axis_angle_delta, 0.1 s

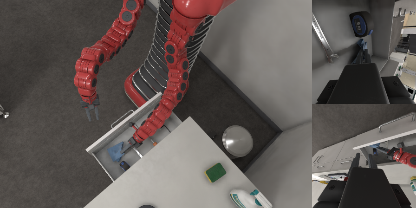R 679 180 296, 25 34 -91, -88 48 -6, 25. L 659 366 63, 74 -6 -67, 67 -5 74, 3. Camera 739 561 1395, -29 -21 -93, -75 66 9

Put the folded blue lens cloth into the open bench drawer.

right position: 0.0 0.0 0.0
left position: -0.6 0.4 -1.0; rotation: 0.03 -0.98 0.20 2.5; gripper: 0.5
